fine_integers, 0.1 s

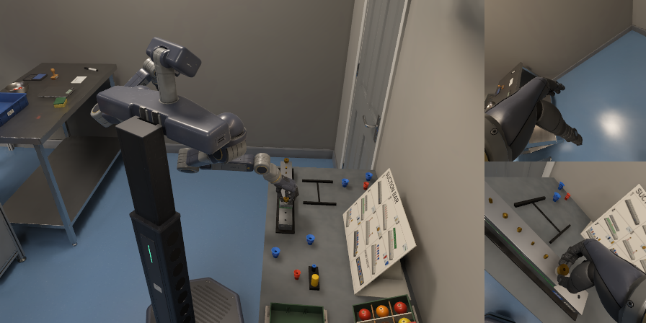R 352 -301 932, 0 1 -100, 70 -72 -1, 17, tips 14 30 124, 24 62 126, 6 62 125, -10 40 61, -21 40 55. L 426 452 1183, 0 -1 -100, -82 -57 0, 96, tips 15 12 123, 21 -106 124, 4 -106 125, -13 -107 122, -28 -104 102. Base. Camera -813 -926 2023, 67 49 -56, 58 -81 -2
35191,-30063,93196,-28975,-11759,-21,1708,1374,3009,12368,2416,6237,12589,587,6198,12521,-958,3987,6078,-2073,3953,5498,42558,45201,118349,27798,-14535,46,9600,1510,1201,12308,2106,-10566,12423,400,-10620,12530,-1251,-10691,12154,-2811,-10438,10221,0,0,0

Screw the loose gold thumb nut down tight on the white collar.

35212,-30046,93196,-30576,-6968,29,263,1664,4313,11984,2241,5303,12298,543,5470,12275,-962,3992,5851,-2065,3957,5345,42586,45143,118367,27800,-14547,33,9600,1510,1201,12308,2106,-10566,12423,400,-10620,12530,-1251,-10691,12154,-2811,-10438,10221,1,5,0
